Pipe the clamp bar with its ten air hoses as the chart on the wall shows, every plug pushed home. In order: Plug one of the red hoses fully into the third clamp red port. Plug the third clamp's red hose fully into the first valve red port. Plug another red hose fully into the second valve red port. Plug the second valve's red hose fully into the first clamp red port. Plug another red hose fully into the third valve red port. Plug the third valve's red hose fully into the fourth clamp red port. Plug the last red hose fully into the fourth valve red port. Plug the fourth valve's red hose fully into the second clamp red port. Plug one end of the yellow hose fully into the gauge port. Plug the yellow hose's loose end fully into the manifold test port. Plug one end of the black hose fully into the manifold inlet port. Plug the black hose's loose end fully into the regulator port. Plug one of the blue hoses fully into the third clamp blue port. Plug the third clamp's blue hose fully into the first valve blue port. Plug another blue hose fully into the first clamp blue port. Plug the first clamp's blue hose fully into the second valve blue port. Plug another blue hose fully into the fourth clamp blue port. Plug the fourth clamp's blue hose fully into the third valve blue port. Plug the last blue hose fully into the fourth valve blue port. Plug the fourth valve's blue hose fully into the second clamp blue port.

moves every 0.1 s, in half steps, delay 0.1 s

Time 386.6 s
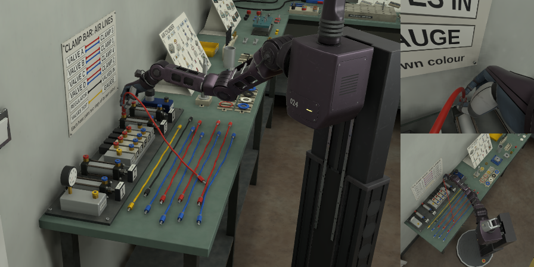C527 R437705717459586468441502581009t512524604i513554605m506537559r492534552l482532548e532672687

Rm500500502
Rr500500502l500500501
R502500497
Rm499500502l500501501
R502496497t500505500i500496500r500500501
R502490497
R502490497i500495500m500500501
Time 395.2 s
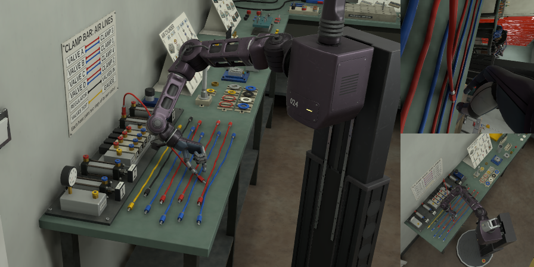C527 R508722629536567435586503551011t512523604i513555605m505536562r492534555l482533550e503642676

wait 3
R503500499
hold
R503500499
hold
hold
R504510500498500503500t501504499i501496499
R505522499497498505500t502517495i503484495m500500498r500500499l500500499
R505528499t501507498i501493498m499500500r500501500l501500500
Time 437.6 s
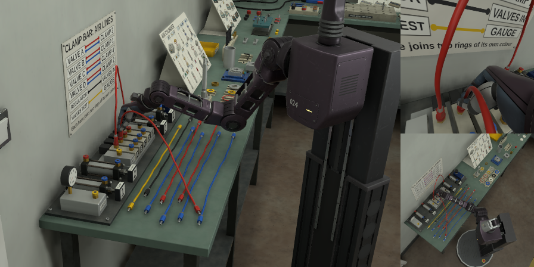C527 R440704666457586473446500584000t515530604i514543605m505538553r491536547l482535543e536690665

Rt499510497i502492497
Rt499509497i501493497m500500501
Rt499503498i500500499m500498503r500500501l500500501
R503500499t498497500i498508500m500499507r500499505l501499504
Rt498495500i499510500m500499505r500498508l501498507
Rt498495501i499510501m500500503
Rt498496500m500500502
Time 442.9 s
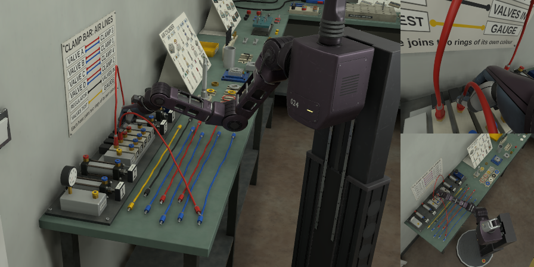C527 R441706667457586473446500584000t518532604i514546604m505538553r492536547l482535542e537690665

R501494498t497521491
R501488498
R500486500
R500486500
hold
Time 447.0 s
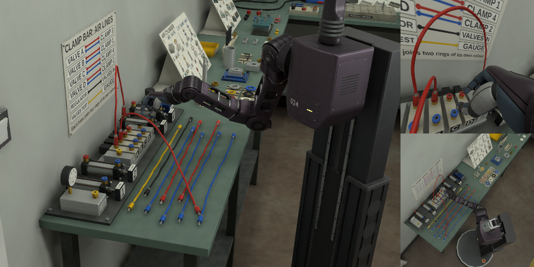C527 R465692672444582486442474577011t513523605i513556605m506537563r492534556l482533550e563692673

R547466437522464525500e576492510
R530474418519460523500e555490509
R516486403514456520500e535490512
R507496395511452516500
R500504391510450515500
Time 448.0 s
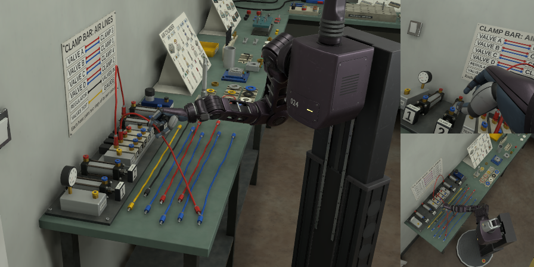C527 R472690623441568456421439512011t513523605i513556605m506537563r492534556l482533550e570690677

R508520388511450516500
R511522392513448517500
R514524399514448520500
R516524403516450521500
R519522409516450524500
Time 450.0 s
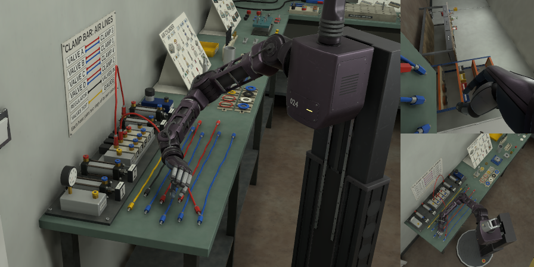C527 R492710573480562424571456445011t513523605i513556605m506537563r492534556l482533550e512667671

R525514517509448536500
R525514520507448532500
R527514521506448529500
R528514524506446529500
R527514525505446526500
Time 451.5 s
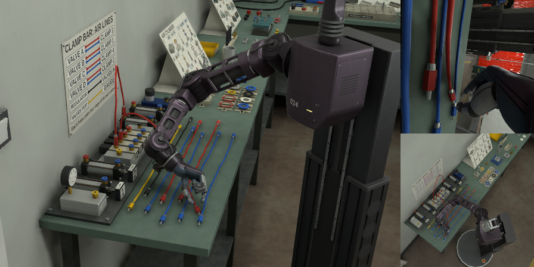C527 R506723585518567428596503527011t513523605i513556605m506537563r492534556l482533550e504663661

R504528498
R501524498500502500500
R503520499
R503514499
hold
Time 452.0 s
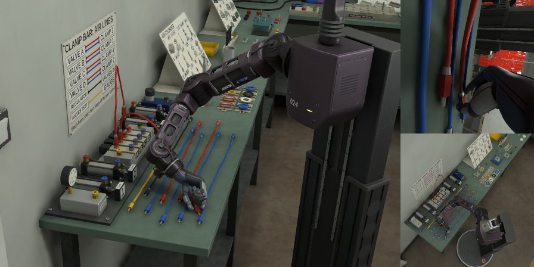C527 R506728585517566427597503525010t513523605i513555605m506537563r492534556l482533550e505666659

hold
Ri500501501
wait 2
R501500498t500504499i500498499
R501496498t500509498i501493498m500500498r500500498l500500499
R498496499t500501500i500499500m499500500r500500499l501500500
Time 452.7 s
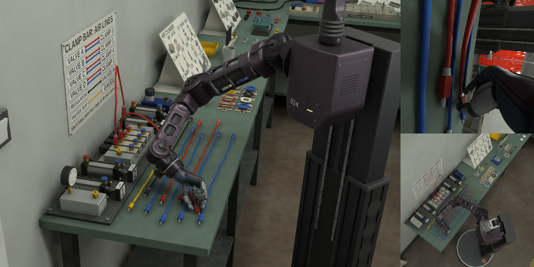C527 R506728585517567427597503525008t513525604i513554605m506537562r492534556l482533550e505666659

R497500498i500501501r500500501
R498506499m500500501r500500501
R501508498
R503506499
hold
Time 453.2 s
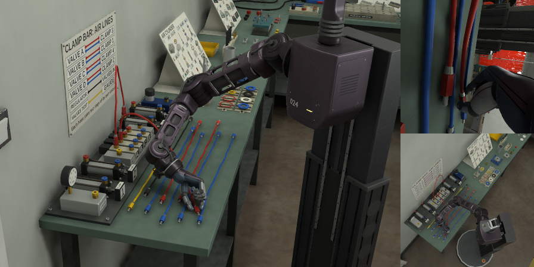C527 R505728585517567427597503525008t513525604i513554605m505537562r492534556l483533550e505666659

Ri500501500
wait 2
R503504499t500505500i501496500
R504504500
Rt500505500i501496500
R503504499t500507498i501493498
R501500498t502523490i504478490m500500498r500500498l500500498
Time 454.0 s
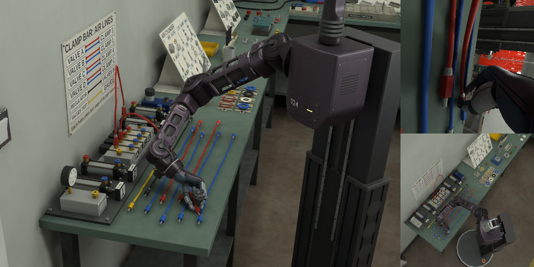C527 R506728585517567427597503525004t513528605i513551606m505537562r492534556l483533550e505666659

R501492498t505536480i508466479m500500497
R501480498t506538476i508463475r500500497l500500498
R503472499m500500497l500500498
R503478499t507535478m500500497r500500498
Ri508466476r500500498l500500498
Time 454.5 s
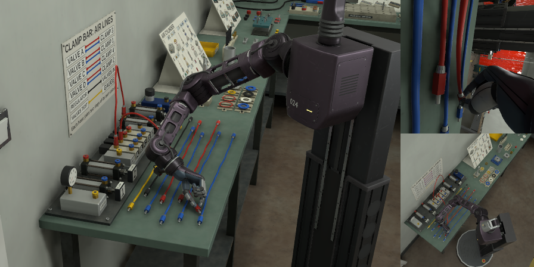C527 R506725585517567428597503525000t510537601i515544603m505537559r492534553l482533547e504664661

Rt509520486i504483487m500500497r500500498l500500498
Rt507515491i501494498m500500498r500500498
Rt503484510i495520514m500498506r500500505l500500504
Rt503482510i496518512r500500505
Rt503485508i497514508m500498504
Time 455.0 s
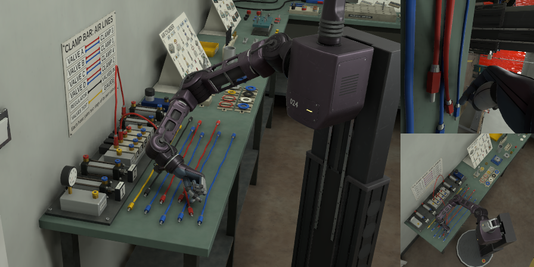C527 R506724585517567428597503525000t508546599i516531600m505537560r492533553l482533548e504664661

R501498498t503481504i497517504
R500490500t503480504i497522504
R499486502
R500490500t505490502
R501496498
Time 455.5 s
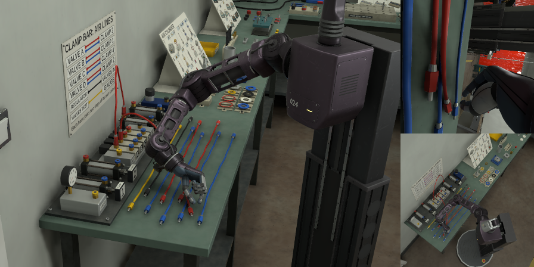C527 R505722585517567428597503525007t510525604i513553605m505536562r492534555l482533550e504663662

hold
hold
hold
R484498493500510500500
R468500488500518500500
R474500489500516500500
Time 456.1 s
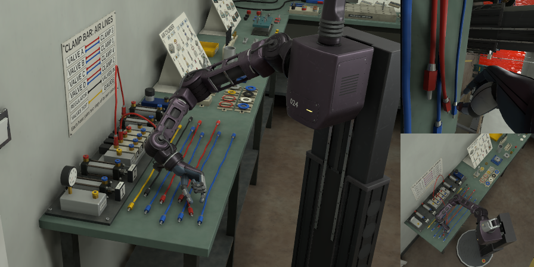C527 R503722584514567427598503521010t512524604i513555605m505536562r492534555l482533550e504663661

R490500494
hold
hold
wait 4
R504500500
hold
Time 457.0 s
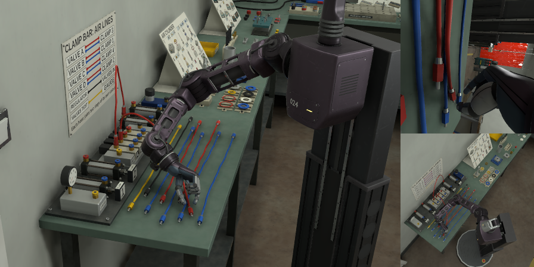C527 R500722584510567426599503517010t512524604i513555605m505536562r492534555l482533550e504663661

hold
hold
R503510499501506503500t501501500i500499500
R504518498500512504500
R504522498499512506500
R504520500500508504500
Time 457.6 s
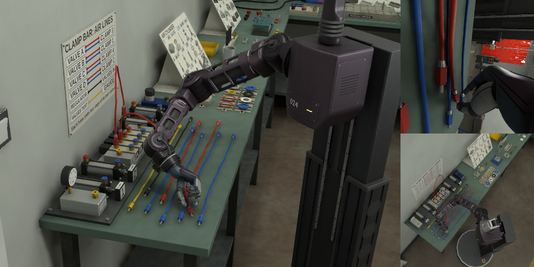C527 R501725583504567426599505511009t513524604i513554605m505536562r492534555l482533550e505664662

R513512501
R522506502
R519500500
hold
R501500498
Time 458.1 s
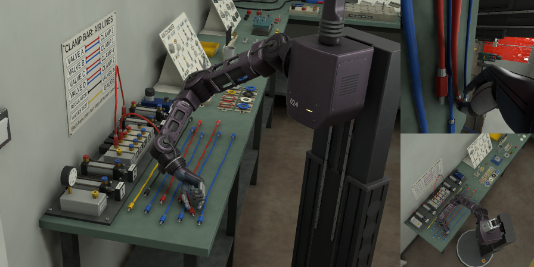C527 R504727584503567426599506509009t513524604i513554605m505536562r492534555l482533550e506665664

R498502499
R498506499
R498510499
hold
R503502499
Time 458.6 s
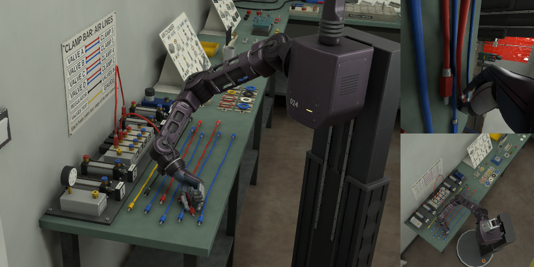C527 R503729584503567426599506509009t513524604i513554605m505536562r492534555l482533550e506665663

hold
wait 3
R499502497t499505500i500495500
R498504496
Rt500505500i501494500
Rt501501499i501497499
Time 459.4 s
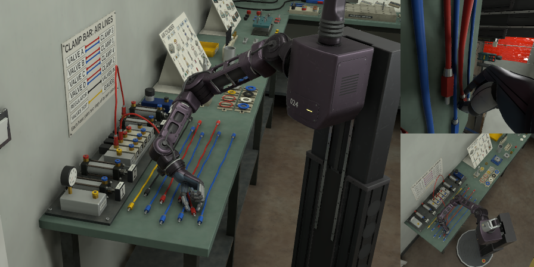C527 R503729584503567426599506509005t512527605i513553606m505536562r492534555l482533550e506666663

R499498497t502516494i503482493m500500499r500500499l500500499
R499492497t504530485i506469483m500500497r500500497l500500498
R501480498t504533482i507467480
R503472499t503526488i505475487m500500497l501500498
R503478499t502518493i503483492m500500497r500500498l501501498
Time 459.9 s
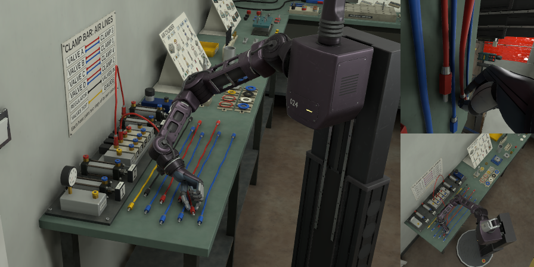C527 R503726583503567426599506509001t513530604i514549605m505537560r492534553l482533548e506664664

R501490498t502517494i503483493r500500498
Rm500500497r500500498l500500498
Rt502518493r500500498l500500498
hold
Rt503518493i499482492m500500498r500500498l500500498
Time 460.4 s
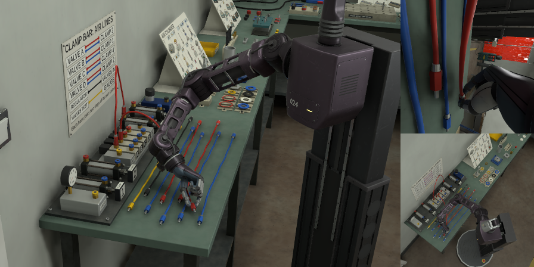C527 R502724583503567426599506509001t512530604i517550605m505537556r492534550l482534545e506663664

Rt504517493m500500498l501499499
Rl501498501
Rt503518493i503481492
Rt501518493
Rt500518493
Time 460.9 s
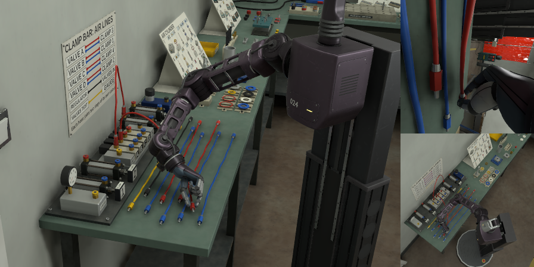C527 R503724583503567426599506509002t514529604i514549605m505537554r492533549l483532545e506663664

hold
Rt499519493
hold
hold
hold
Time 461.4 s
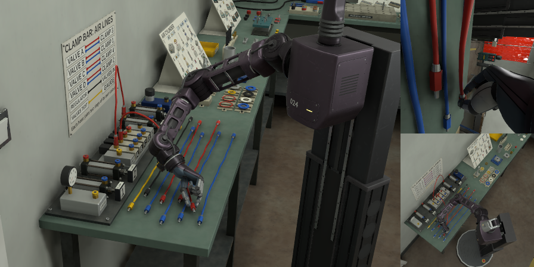C527 R503724583503567426599506509001t512529604i515549605m505537554r492533549l483532545e506663664

hold
hold
hold
R496484495504496509500
R488468493510490522500
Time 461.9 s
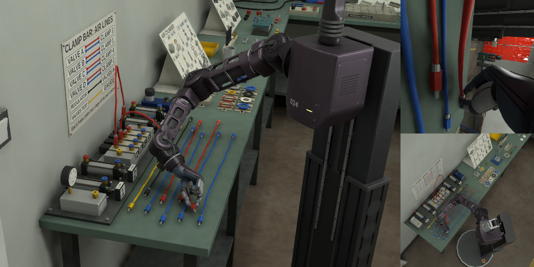C527 R503724583503567426599507510001t511529604i515549605m505537554r492533549l483532545e505663664

R473454486515484537500
R461448484519480546500
R447440483518478552500
R440438488516476556500
R433434495513476557500
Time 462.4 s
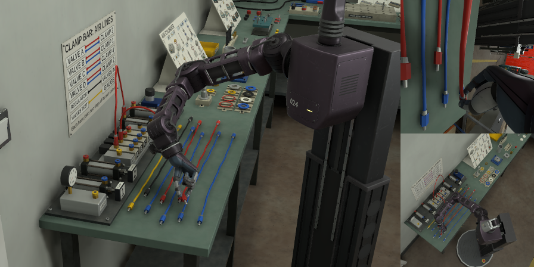C527 R492712581487575435588539527001t511529604i515549605m505537554r492533549l483532545e498652660

R429432502511478556500e480448495
R423432512509480554500e484442504
R419432522507482555500e489438514
R416434532506482552500e496442523
R413436541509484552500e501452529
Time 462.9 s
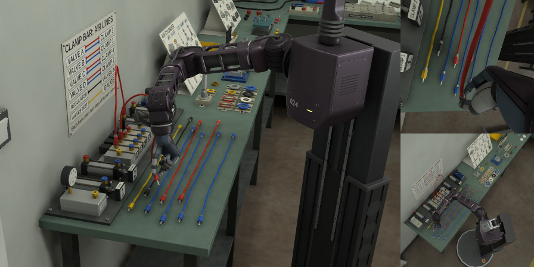C527 R472695584464568436554571545001t511529604i515549605m505537554r492533549l483532545e495638662

R408444550513484549500e506466529
R409454555518484548500e509476528
R408468557525482545500
R408484557533482543500
R411500552539480540500
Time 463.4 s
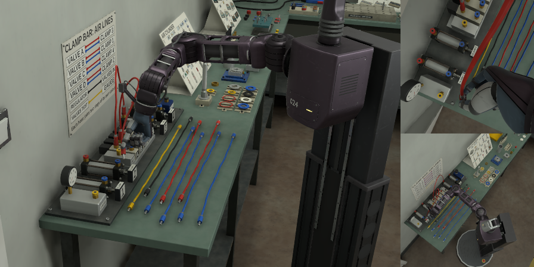C527 R448684597448559438514577562001t511529604i515549605m505537554r492533549l483532545e496632667

R417514546544480535500
R425528537550478530500
R430538531552478526500
R434546521556476524500
R441550514556478519500
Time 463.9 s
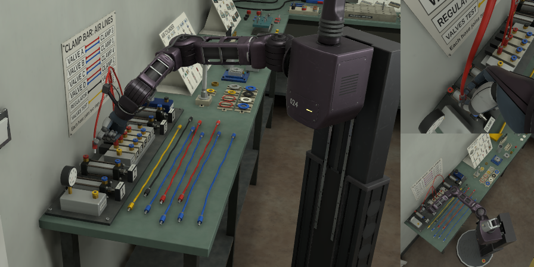C527 R427689608441566453481546587001t511529604i515549605m505537554r492533549l483532545e493635659

R450550505554480516500
R458548501546482513500
R467538497534488509500
R476528497520494505500
R489516498510498503500
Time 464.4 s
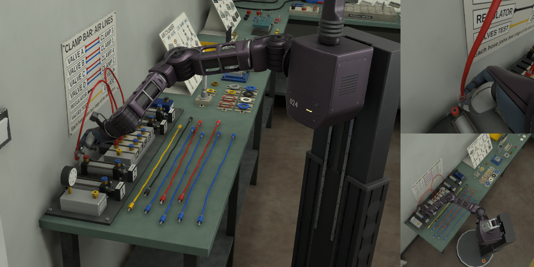C527 R414700610439574471464507593001t511529604i515549605m505537554r492533549l483532545e491641645

hold
hold
hold
hold
hold
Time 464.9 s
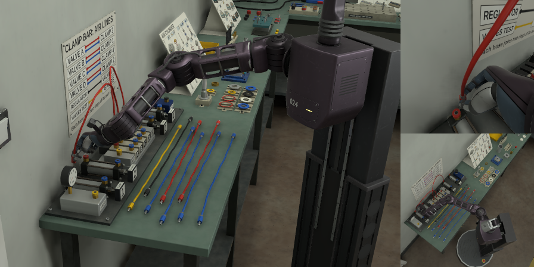C527 R413702610439574472464505593001t511529604i515549605m505537554r492533549l483532545e491642644

hold
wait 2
R500502493493498491500
R494504487489500484500
R490504482486500480500
R491502483488500481500
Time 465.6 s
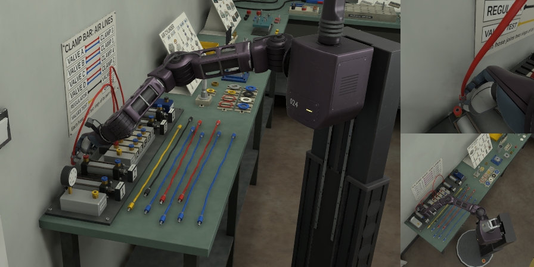C527 R412703608444577469464512593001t511529604i515549605m505537554r492533549l483532545e491642642

R495504488491500488500
R497506493494500494500
R499508497498500496500
R501506498
R503508499
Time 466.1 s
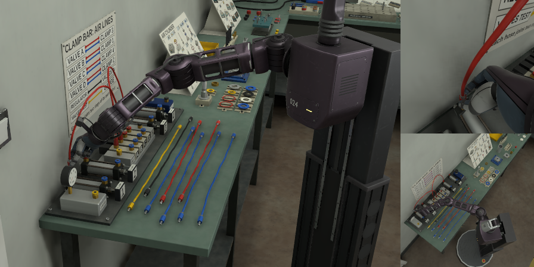C527 R411705605451579464466520592001t511529604i515549605m505537554r492533549l483532545e491643638

R504508500
R504508500
hold
hold
hold
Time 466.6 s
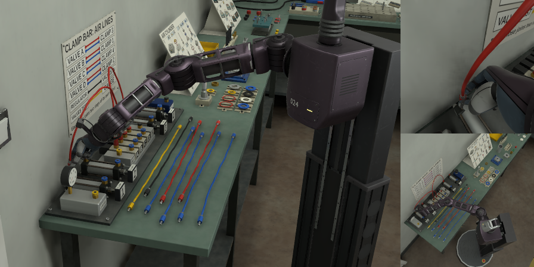C527 R411706606451579464466520592001t511529604i515549605m505537554r492533549l483532545e491643638

hold
hold
R503498499
R503492499
R502490497
hold
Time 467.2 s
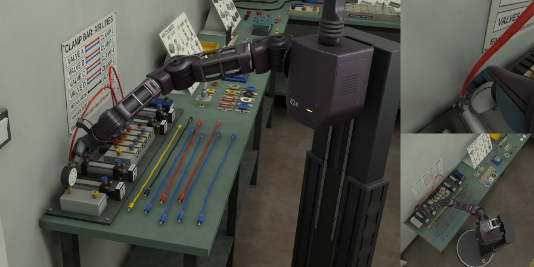C527 R411705606451579464466520592001t511529604i515549605m505537554r492533549l483532545e491643638

hold
R504496498
hold
hold
hold
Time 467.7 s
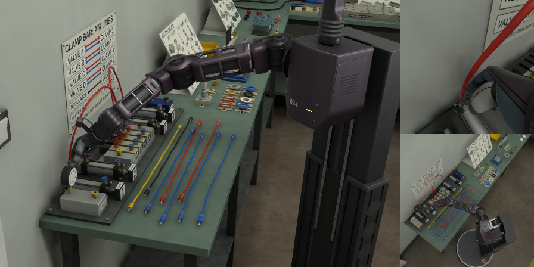C527 R411705605451580464466520592001t510529604i515549605m505537554r492533549l483532545e491642638

hold
hold
hold
R503496499
hold
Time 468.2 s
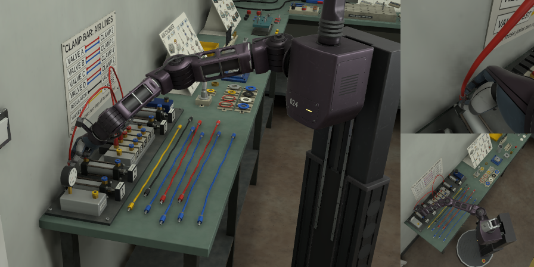C527 R411705605451580464466520592001t510529604i515549605m505537554r492533549l483532545e491642638

hold
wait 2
R502500501497500498500
R502504501496500495500
R502508501
R504512500
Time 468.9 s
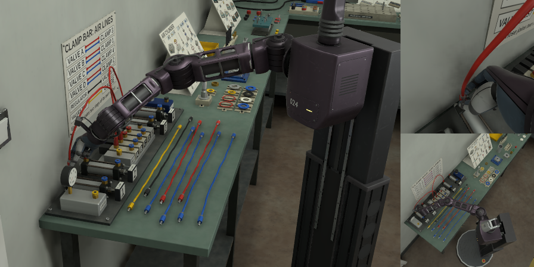C527 R411705605453580462466523591001t511529604i515549605m505537554r492533549l483532545e491643638

hold
hold
R501510498
hold
hold
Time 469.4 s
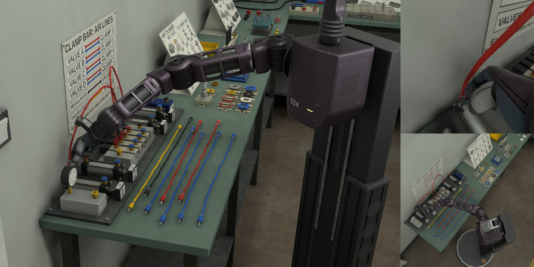C527 R411705605452579462466523591002t512529604i515549605m505537554r492533549l483532545e491643638

hold
R502500497
R502492497
R501490498
R500492500
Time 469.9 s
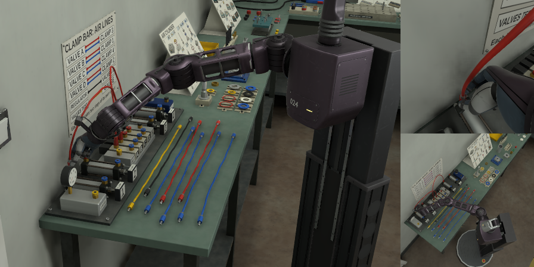C527 R411704605453580463466523591001t511529604i515549605m505537554r492533549l483532545e491642639

R502494501
hold
hold
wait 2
R503500499499500502500
R503504499498500503500
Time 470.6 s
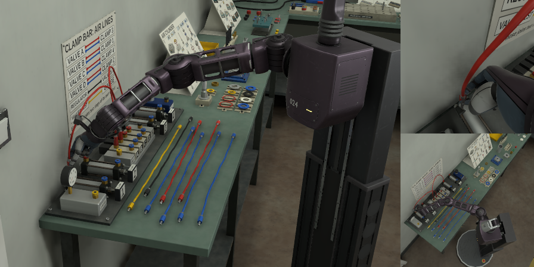C527 R411704605453580463466523591001t510529604i515549605m505537554r492533549l483532545e491642639

R504508500
R504510500
hold
hold
R501506498
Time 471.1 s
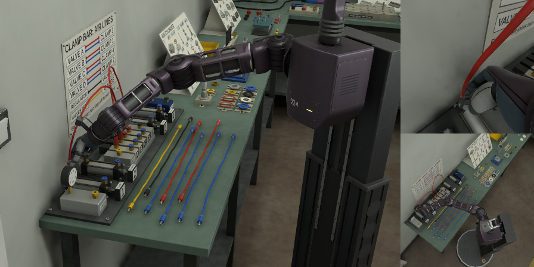C527 R411705605451579462466523591001t511529604i515549605m505537554r492533549l483532545e491643639

hold
hold
hold
R501498498
R501492498
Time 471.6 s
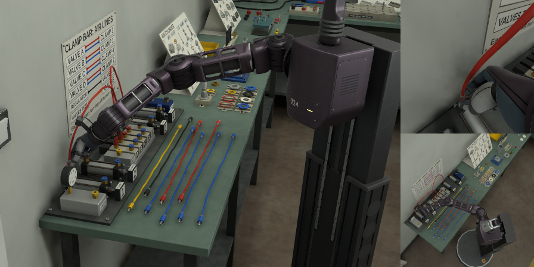C527 R411705605452579462466523591001t511529604i515549605m505537554r492533549l483532545e491643639

R500490500
R502492501
hold
R504496500
hold
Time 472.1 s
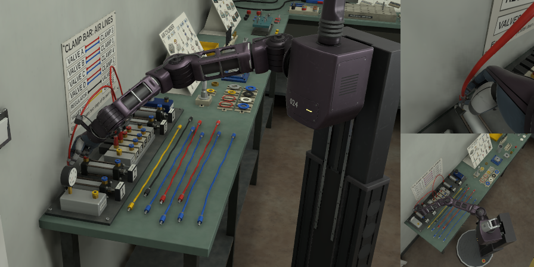C527 R411704606452579462466523591001t510529604i515549605m505537554r492533549l483532545e491642639

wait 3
R503500499502500501500
R503504499
R503508499
R503508499
R503506499
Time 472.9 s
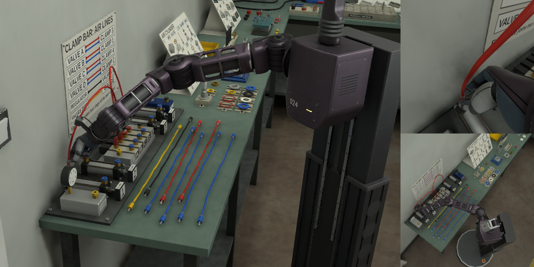C527 R410705606452579462466522591001t510529604i515549605m505537554r492533549l483532545e491643639

hold
hold
hold
hold
R504504500
R504506500498500503500
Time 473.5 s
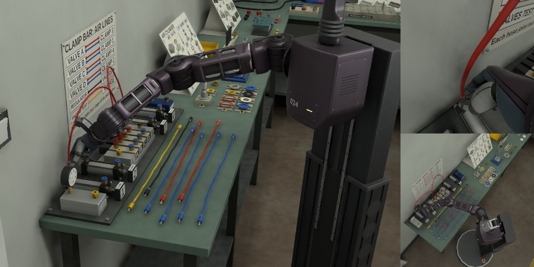C527 R410706606451579462466522591001t511529604i515549605m505537554r492533549l483532545e491643638

R505510499
R505514499498500503500
R504514498
R502514497
R502510497
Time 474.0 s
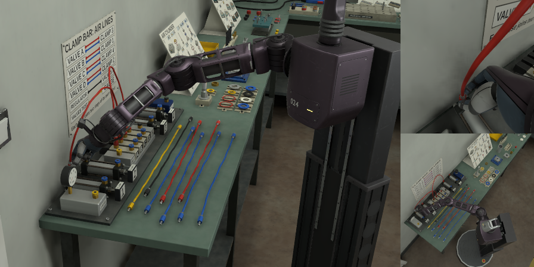C527 R411707606449577461465523591002t511529604i515549605m505537554r492533549l483532545e491644639

hold
hold
hold
R502504497t501510497i501491497
R502502497t499500500i500499500
